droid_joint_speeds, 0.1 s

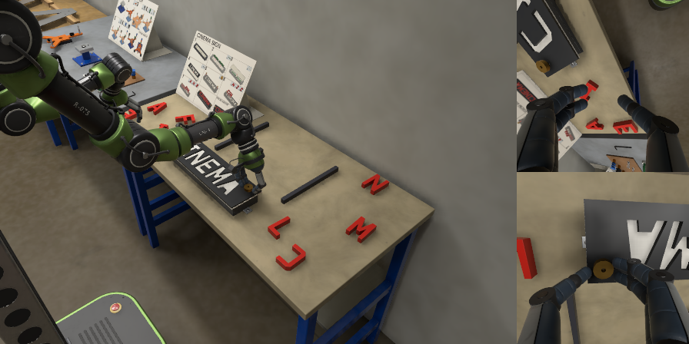R joints -6 24 59 -35 -84 -86, 606 -218 79, -1 9 -100, -11 99 9, 30, tips 0 -25 145, 12 21 145, -12 22 145. L joints 6 -3 103 -25 -111 -42, 464 303 135, 34 3 -94, -79 55 -27, 42, tips 0 30 146, 12 -30 147, -12 -29 147. Torso joints 826. Base. Camera -8 -993 961, 49 59 -64, 76 -65 0

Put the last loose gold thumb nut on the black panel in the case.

[0.11, -0.30, 0.45, 0.45, 0.99, -1.93, 0.76, 0.000, 0.000, 0.000, 0.000, 0.000, 0.000, 0.000, 0.000, 0.000, 0.09, 0.30, -0.33, 1.01, -0.02, 1.67, 0.66, 0.000, 0.000, 0.000, 0.000, 0.000, 0.000, 0.000, 0.000, 0.000, 0.000, 0.000, 0.000, 0.00]
